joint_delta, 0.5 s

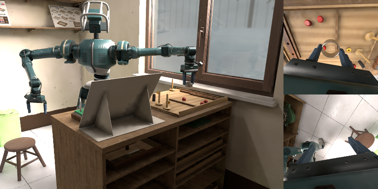R joints 47 84 -89 119 -117 57 -137, 281 -380 683, 0 0 -100, 0 -100 0, 110. L joints 76 104 -73 77 -87 93 7, 255 687 932, 0 0 -100, 55 -83 0, 56. Torso joints 325. Base. Camera 1850 527 1244, -96 -9 -25, -10 99 2

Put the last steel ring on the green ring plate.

L493478555673510543527494 B500500500
